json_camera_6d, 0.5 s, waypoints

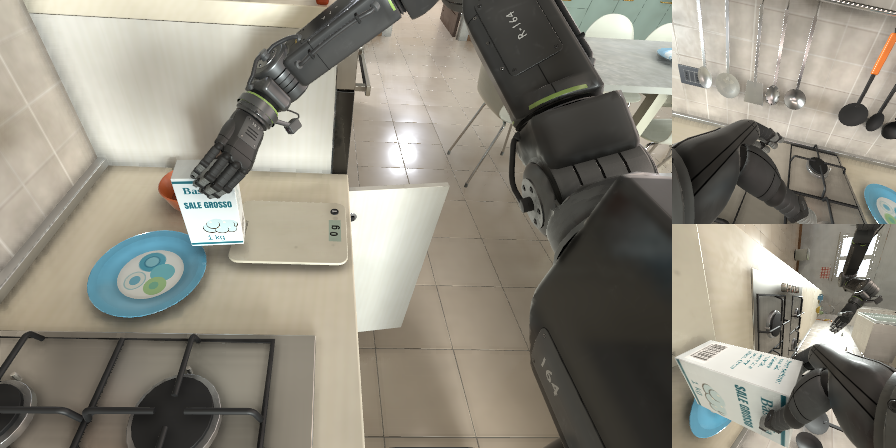R -197 -68 564, -79 52 33, 19 72 -67, 44, tips 13 7 106, 18 64 105, 3 64 105, -10 63 102, -23 63 92. L -182 182 180, -39 -6 92, 89 -27 36, 81, tips 13 10 103, 18 -89 104, 3 -89 105, -11 -90 102, -24 -88 86. Camera 883, 6 -72 -69
{"right": {"position": [-0.197, -0.068, 0.564], "rotation": [0.586, 0.462, 0.666, 0.192, 0.719, -0.668], "gripper": 0.044, "thumb": [0.013, 0.007, 0.106], "index": [0.018, 0.064, 0.105], "middle": [0.003, 0.064, 0.105], "ring": [-0.010, 0.063, 0.102], "little": [-0.023, 0.063, 0.092]}, "left": {"position": [-0.182, 0.182, 0.180], "rotation": [-0.229, -0.961, -0.157, 0.891, -0.272, 0.363], "gripper": 0.081, "thumb": [0.013, 0.010, 0.103], "index": [0.018, -0.089, 0.104], "middle": [0.003, -0.089, 0.105], "ring": [-0.011, -0.090, 0.102], "little": [-0.024, -0.088, 0.086]}}

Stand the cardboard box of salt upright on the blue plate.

{"right": {"position": [-0.297, -0.034, 0.515], "rotation": [0.598, 0.590, 0.541, -0.086, 0.720, -0.689], "gripper": 0.029, "thumb": [0.008, 0.043, 0.099], "index": [0.017, 0.041, 0.098], "middle": [0.004, 0.052, 0.101], "ring": [-0.010, 0.055, 0.101], "little": [-0.023, 0.063, 0.092]}, "left": {"position": [-0.182, 0.183, 0.179], "rotation": [-0.227, -0.961, -0.160, 0.892, -0.271, 0.363], "gripper": 0.081, "thumb": [0.013, 0.010, 0.103], "index": [0.018, -0.089, 0.104], "middle": [0.003, -0.089, 0.105], "ring": [-0.011, -0.090, 0.102], "little": [-0.024, -0.088, 0.086]}}
